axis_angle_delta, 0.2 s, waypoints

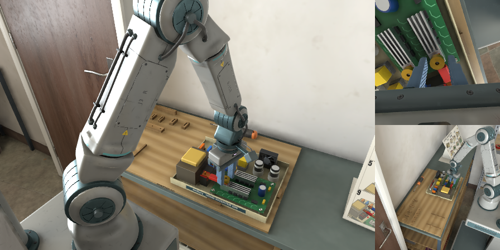R 407 -133 74, 0 0 -100, -96 28 0, 34. Base. Camera -158 -391 702, 67 47 -57, 56 -83 -2

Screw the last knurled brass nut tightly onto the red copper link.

position: 0.0 0.0 0.0; rotation: 0.01 0.00 1.00 29.0
base: 0.0 0.0 0.0
